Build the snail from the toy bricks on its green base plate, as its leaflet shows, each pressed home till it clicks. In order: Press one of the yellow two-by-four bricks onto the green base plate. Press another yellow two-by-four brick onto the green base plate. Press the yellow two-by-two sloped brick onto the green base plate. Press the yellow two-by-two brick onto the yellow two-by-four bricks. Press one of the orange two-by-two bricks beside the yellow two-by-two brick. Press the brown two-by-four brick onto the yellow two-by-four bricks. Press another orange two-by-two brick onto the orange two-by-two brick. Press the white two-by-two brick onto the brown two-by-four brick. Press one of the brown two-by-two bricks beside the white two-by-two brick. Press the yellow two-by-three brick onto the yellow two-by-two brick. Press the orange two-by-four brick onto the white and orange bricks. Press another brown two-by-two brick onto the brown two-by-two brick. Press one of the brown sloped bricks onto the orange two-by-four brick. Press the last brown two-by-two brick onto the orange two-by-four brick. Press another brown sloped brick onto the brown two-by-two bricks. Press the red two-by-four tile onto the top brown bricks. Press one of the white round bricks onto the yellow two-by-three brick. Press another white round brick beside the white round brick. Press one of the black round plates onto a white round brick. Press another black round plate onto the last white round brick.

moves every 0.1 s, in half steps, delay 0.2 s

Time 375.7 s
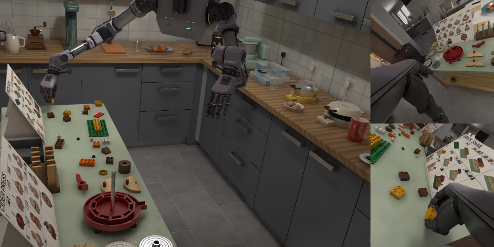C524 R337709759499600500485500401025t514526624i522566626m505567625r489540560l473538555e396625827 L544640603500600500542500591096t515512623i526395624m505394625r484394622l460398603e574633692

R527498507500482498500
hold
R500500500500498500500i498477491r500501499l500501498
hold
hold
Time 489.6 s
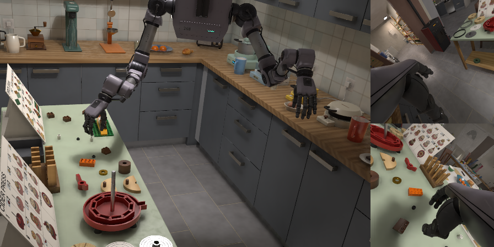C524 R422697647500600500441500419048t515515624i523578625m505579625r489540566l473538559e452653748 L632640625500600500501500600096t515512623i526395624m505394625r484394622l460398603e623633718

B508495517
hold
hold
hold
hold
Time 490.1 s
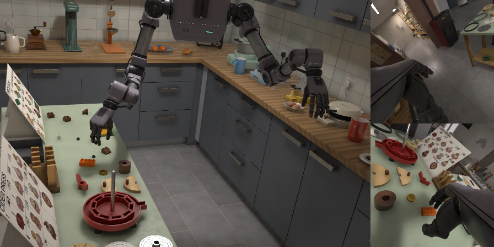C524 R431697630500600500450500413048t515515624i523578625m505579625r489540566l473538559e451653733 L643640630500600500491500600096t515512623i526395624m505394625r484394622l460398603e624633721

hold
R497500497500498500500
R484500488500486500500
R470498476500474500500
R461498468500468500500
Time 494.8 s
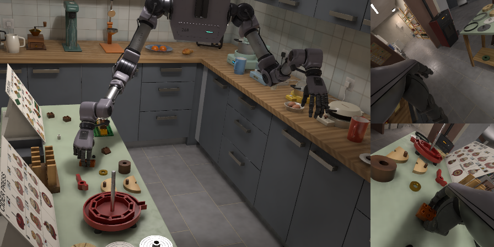C524 R418720620500600500502500400030t514522624i522567625m505567626r489540566l473538560e441643715 L643640630500600500491500600096t515512623i526395624m505394625r484394622l460398603e624633721

R500448511500520500500t505539483i498481493m500481491r500500497
R503450523500526500500t505539483i498479493m500480491r500500497l500500498
R506464540500528500500l500500498
R509484551500528500500r500500497l500500498
R512496551500524500500r500501497l500500498
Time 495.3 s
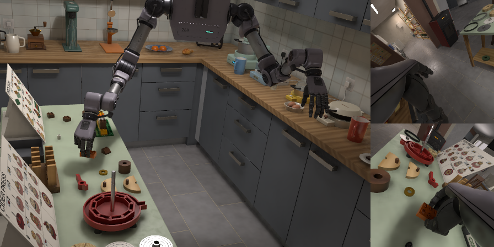C524 R418709623500600500487500401025t514526624i522566625m505566625r489540562l473538556e439646723 L643640630500600500491500600096t515512623i526395624m505394625r484394622l460398603e624633721

R511500541500518500500
R505500524501510499500r500501497l500501498
R502502510
R500500500500500500500
Rr500501499l500501498
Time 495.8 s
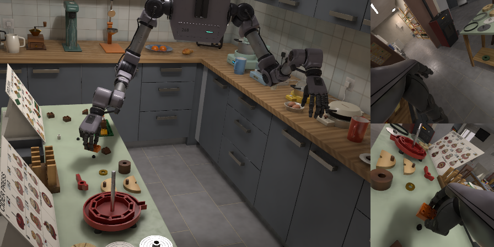C524 R420708633500600500471500404025t514526624i522566625m505566625r488541557l473538553e440650736 L643640630500600500491500600096t515512623i526395624m505394625r484394622l460398603e624633721

hold
B499500500
B492498500
B479495500
B464491500
B452487500
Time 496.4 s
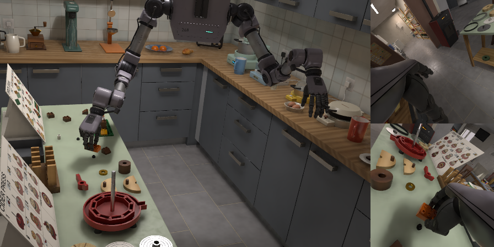C524 R420708633500600500471500404025t514526624i522566625m505566625r488542556l472539551e439650737 L643640630500600500491500600096t515512623i526395624m505394625r484394622l460398603e623633722

B445485500
B441484500
Rt507539482i498479492m500481492r500501500l500501500 B443485500
B451487500
B461489500
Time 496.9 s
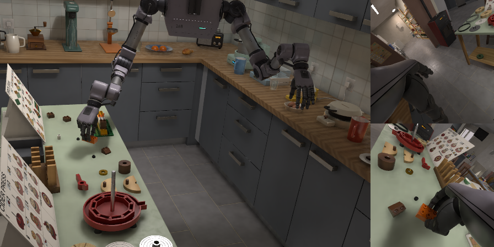C524 R411708658500600500471500404025t513526624i522566625m505566625r488542556l472539551e431650761 L634640655500600500491500600096t515512623i526395624m505394625r484394622l460398603e615633746

B475493500
B489497500
hold
hold
hold
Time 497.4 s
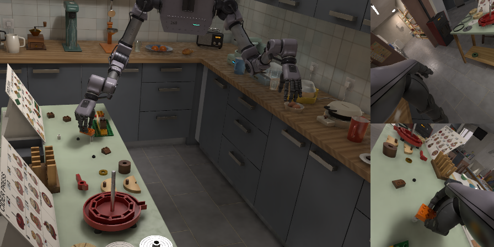C524 R405708676500600500471500404025t514526624i522566625m505566625r488543556l472540551e424650779 L627640672500600500491500600096t515512623i526395624m505394625r484394622l460398603e608633764

hold
hold
R502478507500514500500
R503458514500528500500
R507456527500532500500
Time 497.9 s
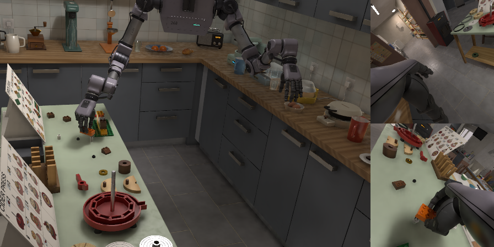C524 R405708675500600500471500404025t514526624i522566625m505566625r488543556l472540551e424650778 L628640671500600500491500600096t515512623i526395624m505394625r484394622l460398603e608633763

R510468538500534500500
R511478549500534500500
R512486554500536500500
R512494556501536501500
R514498555503534500500
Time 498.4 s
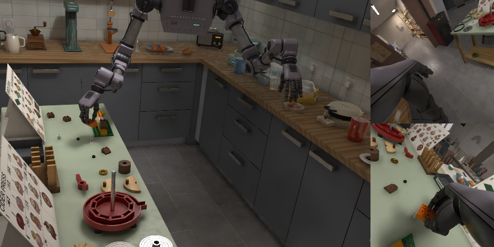C524 R407699683500600499446499416025t514526624i522566625m505566625r488543556l472540551e426652785 L628640672500600500491500600096t515512623i526395624m505394625r484394622l460398603e608633763

R514498555501534499500
R512498556500534500500
R511500558500534500500
R512500556503534500500
R511500555503534500500
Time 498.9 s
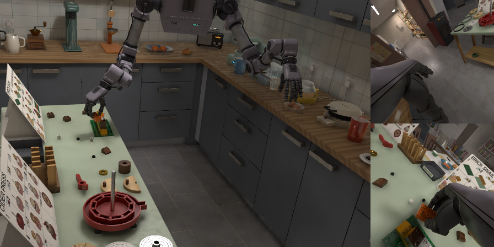C524 R410697697500600499422500437025t514526624i522566625m505566625r488543556l472540551e433654795 L628640672500600500491500600096t515512623i526395624m505394625r484394622l460398603e608633763

R514502555500534500500
R511508547500528500500
R509512537501522499500
R503512520503512500500
R500512508501504501500
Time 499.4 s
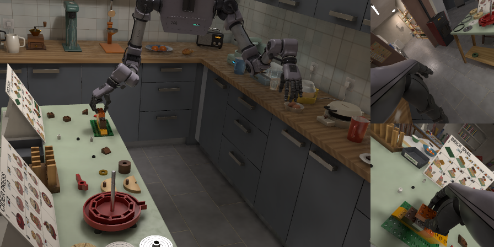C524 R413698711500600499407500463025t514526624i522566625m505566625r488543556l472540551e440655803 L628640672500600500491500600096t515512623i526395624m505394625r484394622l460398603e608633763

hold
R500506500
hold
hold
hold
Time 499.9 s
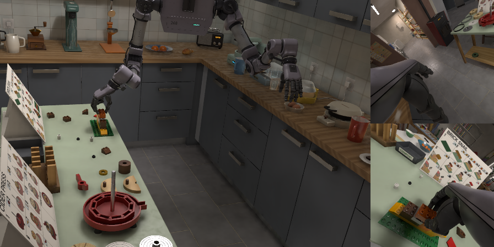C524 R414700714500600500405500468025t514526624i522566625m505566625r488543556l472540551e441655804 L628640672500600500491500600096t515512623i526395624m505394625r484394622l460398603e608633763

hold
hold
R500500497
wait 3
R497504500500496500500
R496508499500494500500
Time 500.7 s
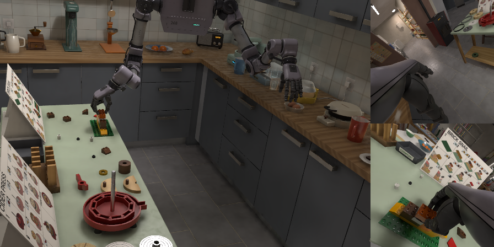C524 R414700714500600500405500468025t514526624i522566625m505566625r488543556l472540551e441655804 L628640672500600500491500600096t515512623i526395624m505394625r484394622l460398603e608633763

R496510499500494500500
R499510499
R500508500
Rt507539482i498478491m500482493
R501508501
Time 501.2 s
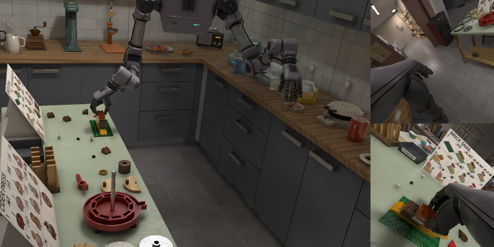C524 R413702713500600500407500464025t514526624i522566625m505566625r488543556l472540551e440655805 L628640672500600500491500600096t515512623i526395624m505394625r484394622l460398603e608633763

hold
hold
R503516500
R503524500
R503530500
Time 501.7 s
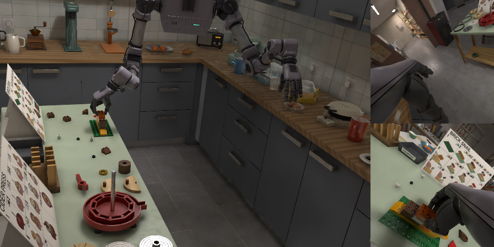C524 R413702713500600500407500464025t515526624i522566625m505566625r488543556l472540551e440655805 L628640672500600500491500600096t515512623i526395624m505394625r484394622l460398603e608633763

R501534501t505541482i498481493m500482491
R504530501
hold
R506528503
R504526504
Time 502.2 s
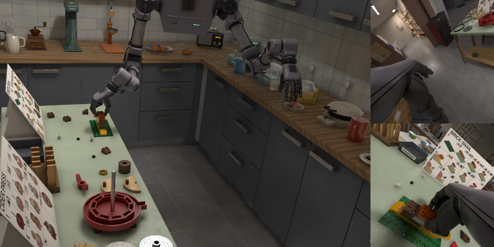C524 R412704713499600499407499465025t513524624i522564624m505563623r488543556l472540551e441655805 L627640672500600500491500600096t515512623i526395624m505394625r484394622l460398603e608633763

R504514504
R504504501
R504502501
hold
hold
hold
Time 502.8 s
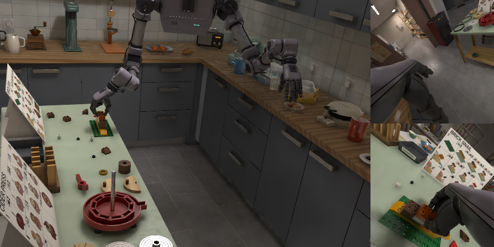C524 R413703713500600500406500465025t514524624i522564624m505564624r488543556l472540551e440655804 L628640672500600500491500600096t515512623i526395624m505394625r484394622l460398603e608633763

R501502501t504532489i499486496m500486495
R500500503t501511498i500495499m500495499
Rt500499500i500501500m500500499
Rm500501500
Ri500501500
Rt500500499i500501500m500501500
Rt500498500i500503500m500503500
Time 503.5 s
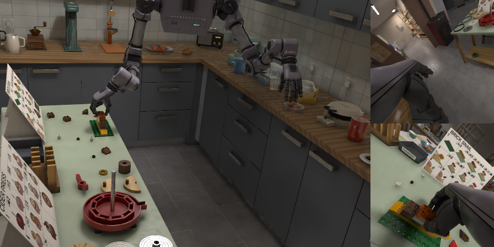C524 R413703713500600500407500464030t514521624i522566624m505566624r488543556l472540551e440655805 L628640672500600500491500600096t515512623i526395624m505394625r484394622l460398603e608633763

Rt500494499i501508500m500508500r500499503l500499502
Rt501492500i501511501m500511501r500499505l501498505
R499498499t501494500i501510501m500509501r500499505l501498506
R497476500500502500500t501498501i500505501r500499505l500499505
R492454503500506500500i500501500r500499504l500499504
R466458509500518500500r500498504
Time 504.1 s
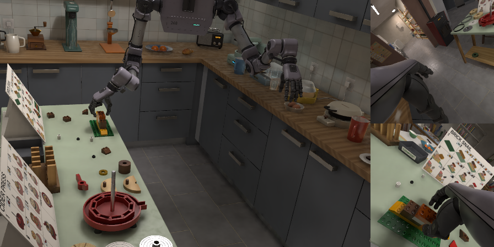C524 R413703713500600500406500465048t514514624i523578625m505577625r488542561l473538556e440655805 L628640672500600500491500600096t515512623i526395624m505394625r484394622l460398603e608633763

R438478518500530500500t500501500r500499503
R423492522500536500500
R420496525500538500500
R421498524500538500500
R420500525501540501500
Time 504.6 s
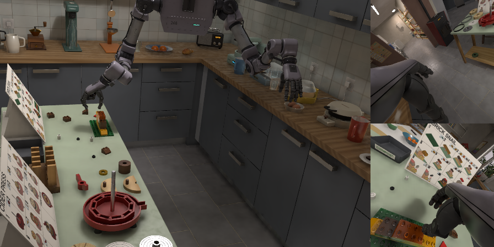C524 R400696717500600500401500486048t515515624i523578625m505578625r489540566l473537559e428652804 L628640672500600500491500600096t515512623i526395624m505394625r484394622l460398603e608633763

R420500525503540500500
R421500524501538499500
R423502522500538500500
R420504522500538500500
R418502521501538501500
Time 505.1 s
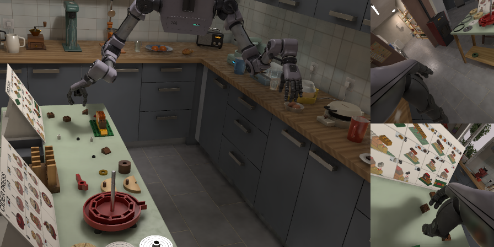C524 R379696724501600500402501521048t515515624i523578625m505578625r489540566l473537559e409644801 L628640672500600500491500600096t515512623i526395624m505394625r484394622l460398603e608633763

R420500522501538501500
R421500521500538500500
R420498522500538500500
R421500521500538500500
R423508522500538500500
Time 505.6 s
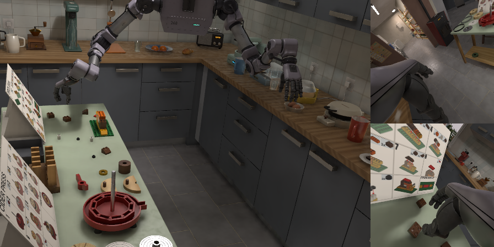C524 R358696730500600500415500553048t515515624i523578625m505578625r489540566l473537559e395633797 L628640672500600500491500600096t515512623i526395624m505394625r484394622l460398603e608633763

R431528519501538501500
R444546515501538501500
R472556509500528500500
R493552504499514501500
R501536501500506503500
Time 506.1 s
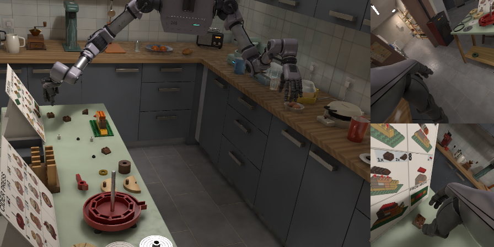C524 R340703735501600500439501579048t515515624i523578625m505578625r489540566l473537559e393631786 L628640672500600500491500600096t515512623i526395624m505394625r484394622l460398603e608633763

R503516500
hold
hold
hold
hold
